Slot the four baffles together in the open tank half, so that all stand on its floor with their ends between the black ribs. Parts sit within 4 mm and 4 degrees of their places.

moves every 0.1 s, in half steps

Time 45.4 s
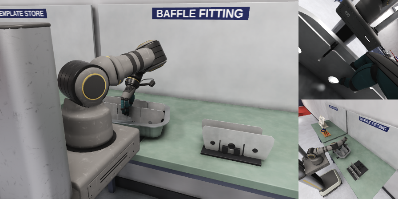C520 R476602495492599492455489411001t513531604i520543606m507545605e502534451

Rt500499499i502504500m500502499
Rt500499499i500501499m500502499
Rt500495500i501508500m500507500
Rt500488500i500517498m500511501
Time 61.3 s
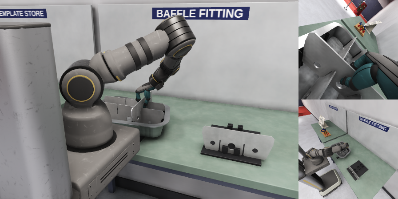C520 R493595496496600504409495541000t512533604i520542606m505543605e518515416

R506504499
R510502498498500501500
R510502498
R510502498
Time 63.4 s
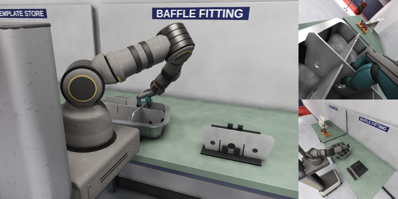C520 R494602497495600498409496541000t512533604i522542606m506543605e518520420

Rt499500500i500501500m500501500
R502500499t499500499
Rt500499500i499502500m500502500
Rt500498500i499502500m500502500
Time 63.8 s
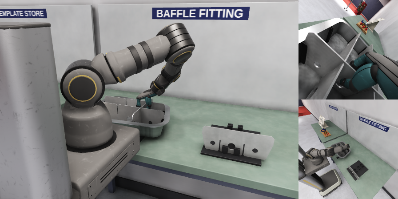C520 R494602496495600498409496541002t512531604i521545606m506546605e518520420

Rt500495500i499506500m500506500
Rt500489500i499514499m499511500
Rt501492500i499512499
Rm500506500
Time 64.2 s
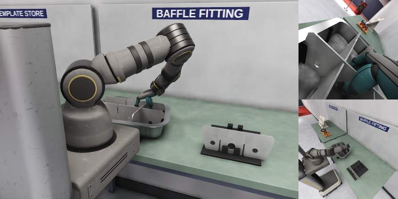C520 R494602496495600498409496541021t512522604i519557605m505556605e518520420

Ri500502500
hold
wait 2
R500482500
R500462500
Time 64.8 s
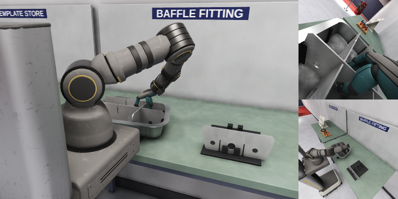C520 R494601497495600498409496541023t513521604i520558605m505557605e518520420

R500432500
R504414498498502501500
R516398491498508501500
R530398478500516500500
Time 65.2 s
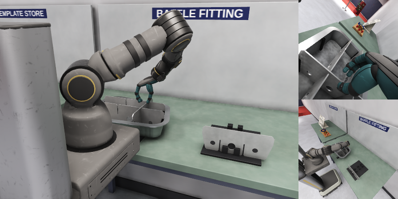C520 R495586496495600498410496543023t513521604i520558605m505557605e516512417

R558422459499530498500
R580454443499544498500
R596484431499552498500
R602498429500556500500
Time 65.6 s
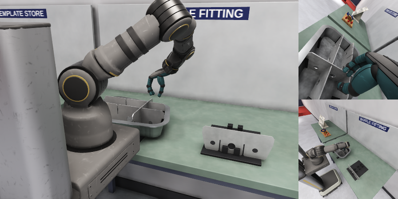C520 R509578486496600500424497565023t513521604i520558605m505557605e513503404

R603504426499556498500e487488421
R604506428499556498500e484490428
R604504428499556498500
R604504428499556498500
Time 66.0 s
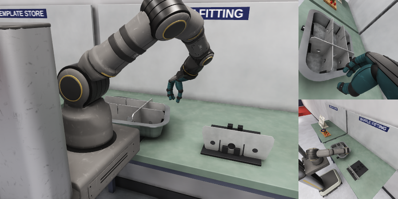C520 R527579473496600501451497587023t513521604i520558605m505557605e510501390

R604504428499556498500
R602504429498556496500
R604506428498556496500
R602504429498554496500
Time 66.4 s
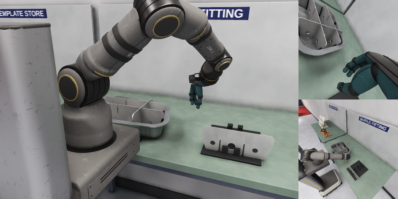C520 R546579460498600501483499599023t513521604i520558605m505557605e506499383

R604504428499554498500
R602504429497556499500
R602506429497556499500
R599510432497554499500
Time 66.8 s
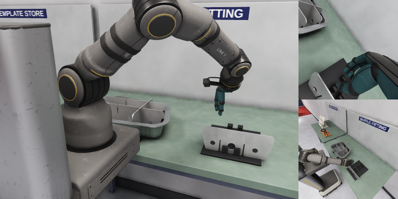C520 R564580447499600501517500599023t513521604i520558605m505557605e505499381

R586528442499546498500
R566546456499536498500
R539556474499522498500
R517548488
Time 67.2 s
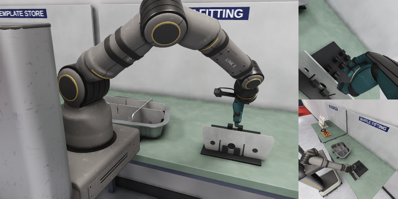C520 R575588440499600501537500593023t513521604i520558605m505557605e508503380

R505530498
R501514502
hold
hold
hold
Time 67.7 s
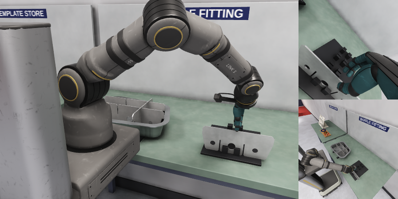C520 R575591440500600500537500593023t513521604i520558605m505557605e510505380

hold
hold
R499500503
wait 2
R498514501
R498530501
R498548501
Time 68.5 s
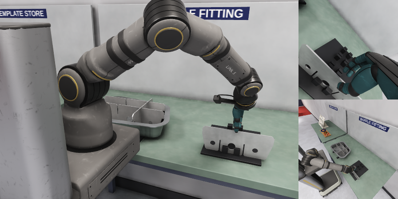C520 R575593440500600500537500593023t513521604i520558605m505557605e510506380

R501556502
R501554502
R501544502
R498526501
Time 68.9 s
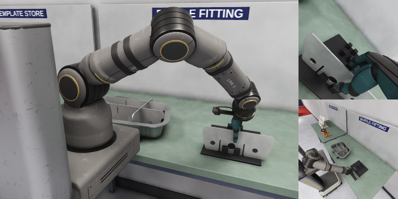C520 R575602440500600501537500593023t513521604i520558605m505557605e513511380

R498512501
hold
Rt500502500i500498500m500498500
Rt500504500i500496500m500496500
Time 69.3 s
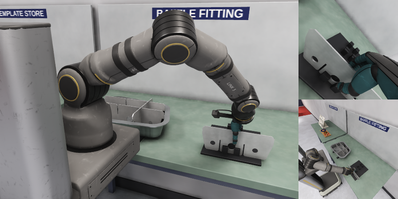C520 R575604440500600500537500593022t513522604i520557605m505557605e514512379

Ri500496500m500496500
Rt500503500i500496500m500495500
Rt500503500i500496500m500495500
Ri500496500m500495500
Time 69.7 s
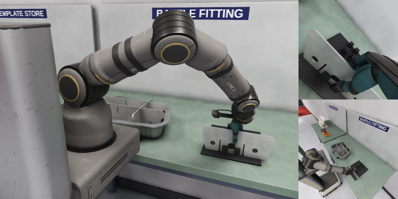C520 R575604440500600500537500593013t513526604i520552605m505551605e514512379

Rt500503500i500495500m500495500
Ri500495500m500495500
Rt500503500i500495500m500495500
Rt500503501i500495500m500495500
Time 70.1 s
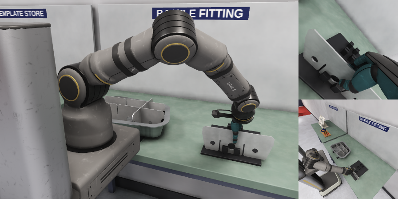C520 R575604440500600500537500593004t513529604i520547605m505545605e514512379

Rt500503501i500495500
Rt500504500m500500499
Rt500506498i499497499m499496498
Rt501517493i498492496m499491495
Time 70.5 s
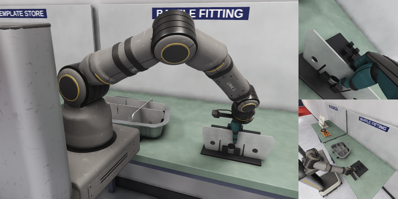C520 R575604440500600500537500593000t513531605i520543606m505544605e514512379

Rt503526487i496487493m498486492
Rt504529484i496486492m498485491
Ri495486493
hold
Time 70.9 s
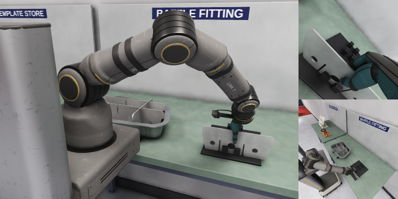C520 R575604440500600501537500593000t514533604i521542605m506542605e514512379

R501496502t503528485
R501484502i497485493
R500468500
R500452500
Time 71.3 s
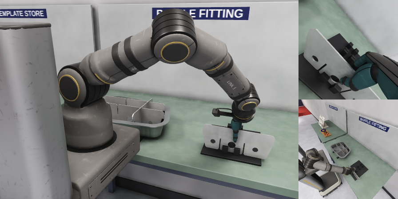C520 R575601440500600501537500593000t513533604i520542605m506542605e513510380

R500442500
R500428500
R500416500
R499412503
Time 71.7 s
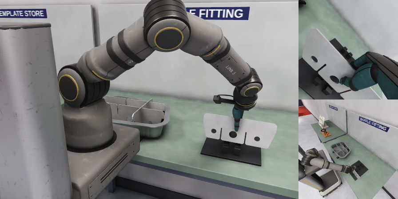C520 R575590440500600501537499593000t513533604i520543605m506542605e509504380

R501418502
R501434502
R500452500
R501472502
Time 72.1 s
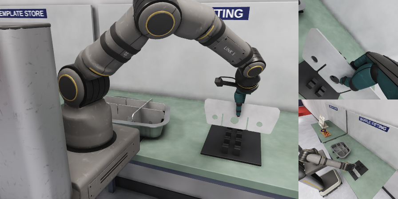C520 R575578440500600500537500593000t513533604i520543605m506542605e505499381

hold
R501496502
hold
hold
R490498517500506500500
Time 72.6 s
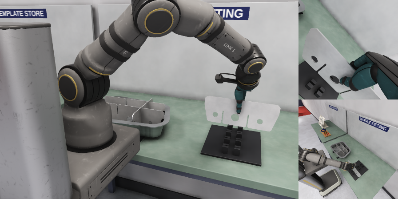C520 R575576440500600501537500593000t513533604i520543605m506542605e504498381

R481496537498512501500
R465494564498520501500
R456494583500526500500
R443494599499532498500
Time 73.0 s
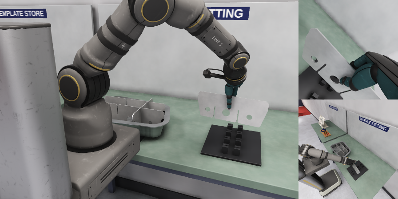C520 R569576451500600500548500587000t513533604i520543605m506542605e501493387

R438494608499536498500
R431492611500536500500
R428492610500538500500
R427490607500538500500e432470604
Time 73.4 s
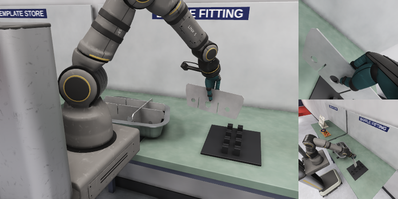C520 R557575470499600500567501574000t513533604i520543605m506542605e493485404

R424490606499540498500e428480599
R421490603502540499500e428488589
R415490601502542499500e427496582
R409490597501544497500
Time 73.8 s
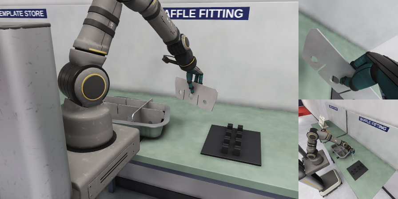C520 R543573487500600500583500556000t513533604i520543605m506542605e481483421

R405490592501546497500
R398492586500546496500
R392494578501546497500
R385494566501546497500
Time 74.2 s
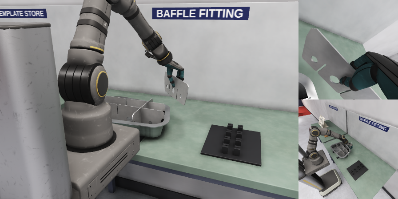C520 R525572502502600500595498531000t513533604i520543605m506542605e470484431

R380496551501548497500
R374496532499546498500
R371498515498546496500
R369498501498544496500
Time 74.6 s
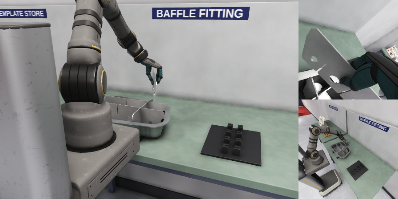C520 R503572508504600500600496503000t513533604i520543605m506542605e461487437

R370500492498544496500
R370500487499542498500
R371502485499542498500
R381508487497538499500
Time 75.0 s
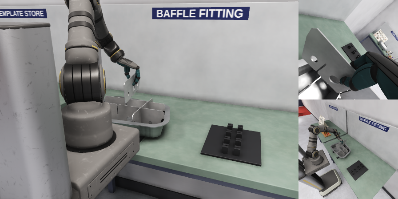C520 R480572506506600499597494478000t513533604i520543605m506542605e453489440

R395516490497534499500
R429528492497524499500
R461536495
R488530497
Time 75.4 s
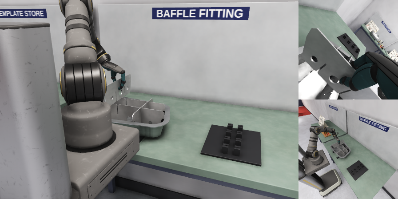C520 R468577504507600497593492465000t513533604i520543605m506542605e448493444

R497516499499502503500
R502504499
hold
hold
hold
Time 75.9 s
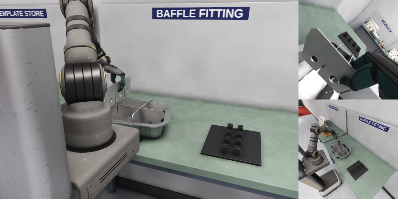C520 R467578504506600496593493464000t513533604i520543605m506542605e448494445

hold
R504498498
hold
R505498498
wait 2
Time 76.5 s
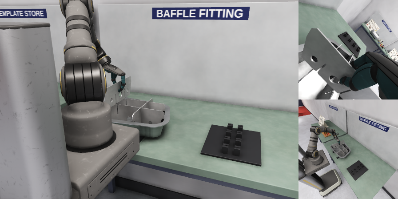C520 R468578504506600496593493464000t513533604i520543605m506542605e448494445

hold
R501500497499498498500
R501504497498498496500
R501510497497498497500
R500516500
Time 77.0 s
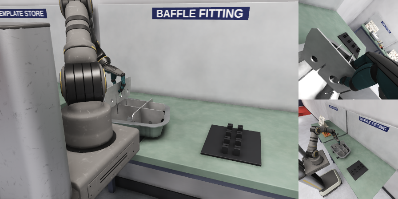C520 R468579504507600495593491465000t513533604i520543605m506542605e447495445

R499518498502500499500
R500518496507500497500
R499514492513500494500
R498512490516500493500
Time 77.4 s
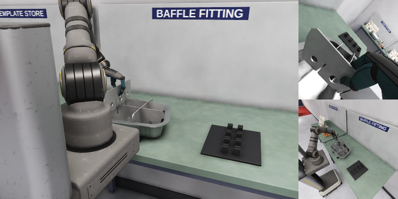C520 R468582503509600498593491465000t513533604i520543605m506542605e446495446

R497512488517500495500
R498514490515500495500
R500516496511500495500
R503518503507500497500
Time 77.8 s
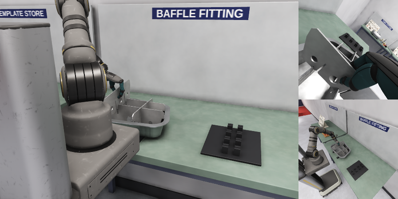C520 R467585502513599508593491464000t513533604i520543605m506542605e445494444

R504514505
hold
hold
hold
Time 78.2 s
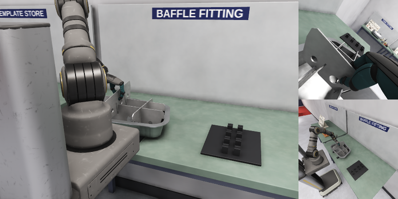C520 R467587503513599509593491464000t513533604i520543605m506542605e444495445

R503506503
R504514509
R505518511
R504518509
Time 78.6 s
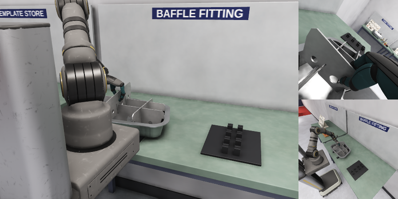C520 R468589504513599509593491464000t513533604i520543605m506542605e444496446

R505520507496500502500
R503520507493500503500
R502520510489500505500
R502516510487500506500
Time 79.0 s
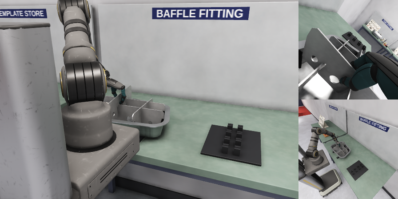C520 R468593505512599505593491464000t513533604i520543605m506542605e444500449

R501512508489500505500
R502508505493500503500
R505506502
R507504501496500502500
